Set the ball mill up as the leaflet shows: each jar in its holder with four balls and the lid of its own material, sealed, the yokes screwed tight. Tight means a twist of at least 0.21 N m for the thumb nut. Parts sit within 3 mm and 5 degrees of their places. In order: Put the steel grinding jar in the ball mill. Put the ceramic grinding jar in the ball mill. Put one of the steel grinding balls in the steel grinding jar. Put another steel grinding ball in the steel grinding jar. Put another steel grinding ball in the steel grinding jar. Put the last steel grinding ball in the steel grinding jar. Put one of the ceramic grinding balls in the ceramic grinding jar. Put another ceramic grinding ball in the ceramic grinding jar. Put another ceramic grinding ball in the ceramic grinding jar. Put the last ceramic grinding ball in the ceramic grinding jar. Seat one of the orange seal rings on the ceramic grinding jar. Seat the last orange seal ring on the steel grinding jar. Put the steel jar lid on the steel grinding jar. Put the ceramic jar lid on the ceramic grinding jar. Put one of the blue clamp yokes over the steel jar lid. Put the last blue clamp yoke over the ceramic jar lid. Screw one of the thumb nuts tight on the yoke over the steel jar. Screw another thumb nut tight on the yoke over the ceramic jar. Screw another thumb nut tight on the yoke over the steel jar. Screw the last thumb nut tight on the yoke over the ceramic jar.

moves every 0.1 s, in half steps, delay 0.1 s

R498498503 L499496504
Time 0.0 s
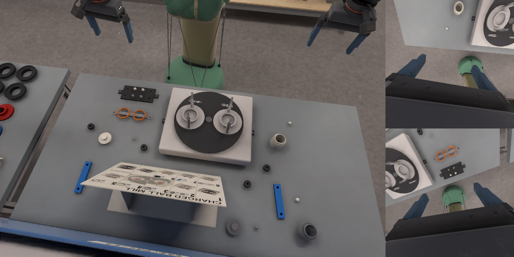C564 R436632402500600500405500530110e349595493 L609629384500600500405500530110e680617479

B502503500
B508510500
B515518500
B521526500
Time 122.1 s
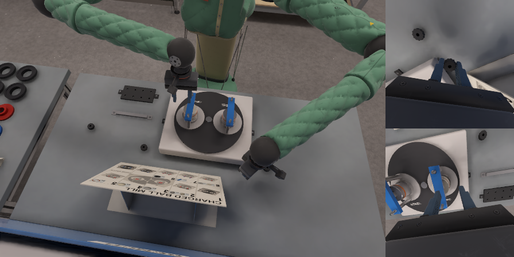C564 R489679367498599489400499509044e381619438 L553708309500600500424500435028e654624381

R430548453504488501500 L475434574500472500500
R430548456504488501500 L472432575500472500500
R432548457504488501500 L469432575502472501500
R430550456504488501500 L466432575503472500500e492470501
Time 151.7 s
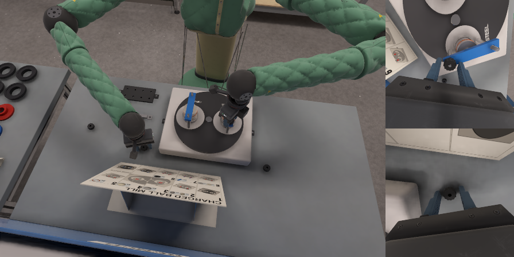C564 R448726339500600500402500482044e375644440 L536683348500600500561499579039e657621383

L498496503498394499500
L498496503498394499500e488496493
L499496504500394500500
L499496502500396500500e489496494
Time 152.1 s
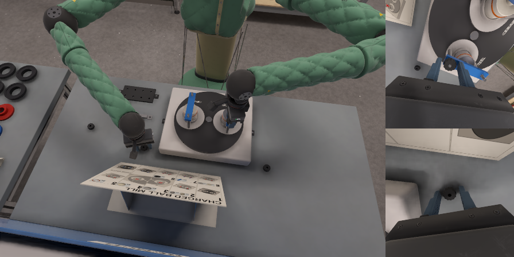C564 R448725339500600500402500482044e375644440 L536683348501600500484500599039e657620383

L499498502500394500500
L498496503498394499500e489496494
L499496504498392499500
L499496504500392500500e489496494
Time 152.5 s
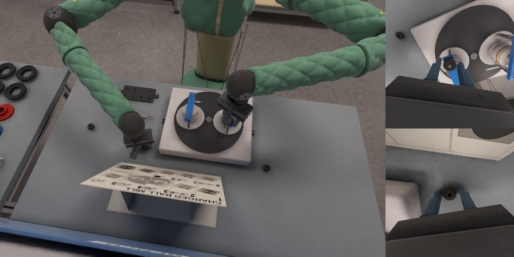C564 R448726339500600500402500482044e375644440 L536683348501600500419501558039e657618383

L500498503499392502500
L499496502497392500500e489494494
L499498502500392500500
L498496503500394500500e486494492
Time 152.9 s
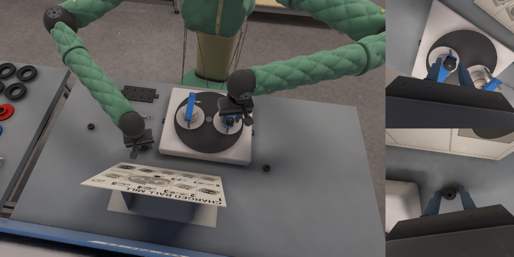C564 R448725339500600500402500482044e375644440 L536683348500600500402500480039e657616384

L498496503500396500500
L498496503498396499500e488494493
L500498503498430499500
L499496502500470500500
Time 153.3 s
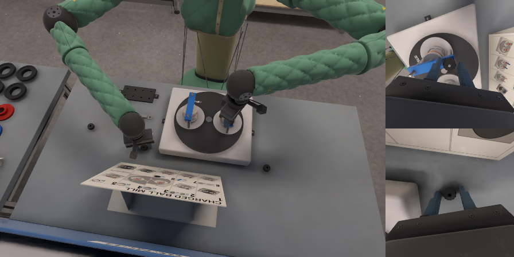C564 R448726339500600500402500482044e376644440 L536683348501600500443501418039e656614384

hold
hold
L499496504498500499461
hold
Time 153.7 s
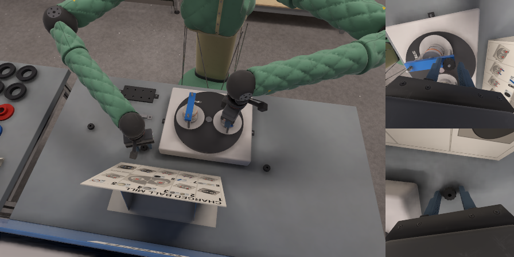C564 R448726339500600500402500482044e376644440 L536683348501600500448501415039e656614384

hold
hold
L499496502500504500500
L499496502500536500500
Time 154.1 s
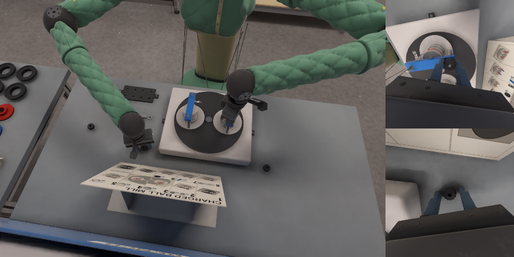C564 R448725339500600500402500482044e375644440 L536683348501600500448501415029e656614384

L499496502502578501500e492512494
L499496502502600501500
L499496502500606500500e491512493
L499496502500606500500
